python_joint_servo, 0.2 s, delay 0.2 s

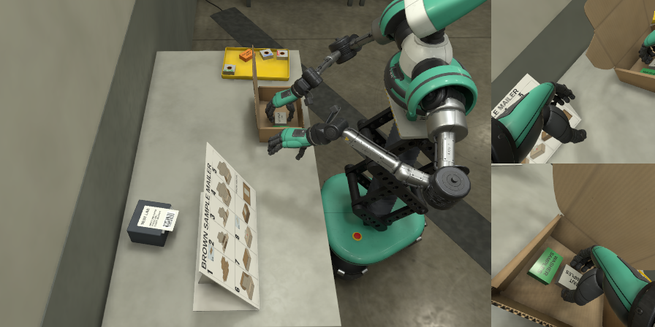R joints 43 26 -56 110 15 -89 59, 484 -37 30, 0 0 -100, 100 -1 0, 52, tips 15 12 125, 20 80 126, 4 80 126, -13 80 122, -28 79 110. L joints 35 79 -28 124 66 -52 23, 489 262 175, 18 -7 -98, -92 34 -19, 69, tips 14 -5 124, 21 -89 125, 4 -89 125, -12 -90 122, -28 -91 108. Torso joints 292. Base. Camera 618 1160 1208, 0 -63 -77, -100 0 0
right.servo_j([0.744, 0.452, -0.985, 1.915, 0.258, -1.547, 1.030])
right.gripper.move(0.052)
right.move_thumb(0.015, 0.012, 0.125)
right.move_index(0.020, 0.080, 0.126)
right.move_middle(0.004, 0.080, 0.126)
right.move_ring(-0.013, 0.080, 0.122)
right.move_little(-0.028, 0.079, 0.110)
left.servo_j([0.608, 1.376, -0.489, 2.158, 1.160, -0.915, 0.401])
left.gripper.move(0.069)
left.move_thumb(0.014, -0.005, 0.124)
left.move_index(0.021, -0.089, 0.125)
left.move_middle(0.004, -0.089, 0.125)
left.move_ring(-0.012, -0.090, 0.122)
left.move_little(-0.028, -0.091, 0.108)
torso.move(0.292)
base.move(0.000, 0.000, 0.000)

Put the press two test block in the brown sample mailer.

right.servo_j([0.861, 0.475, -0.867, 2.032, 0.409, -1.742, 0.974])
right.gripper.move(0.058)
right.move_thumb(0.015, 0.009, 0.124)
right.move_index(0.021, 0.083, 0.126)
right.move_middle(0.004, 0.083, 0.126)
right.move_ring(-0.013, 0.084, 0.121)
right.move_little(-0.027, 0.085, 0.109)
left.servo_j([0.612, 1.374, -0.488, 2.159, 1.160, -0.920, 0.402])
left.gripper.move(0.070)
left.move_thumb(0.015, -0.005, 0.124)
left.move_middle(0.004, -0.090, 0.125)
left.move_little(-0.028, -0.091, 0.109)
torso.move(0.291)
